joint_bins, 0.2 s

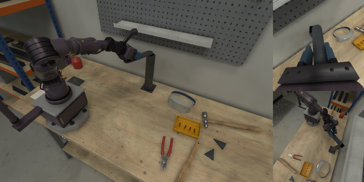R joints 32 45 96 129 -112 28 -103, 282 327 329, 40 74 -54, 88 -48 0, 38. Camera 601 -311 753, -32 64 -70, 89 45 1

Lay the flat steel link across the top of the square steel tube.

86 132 107 108 120 150 143 0
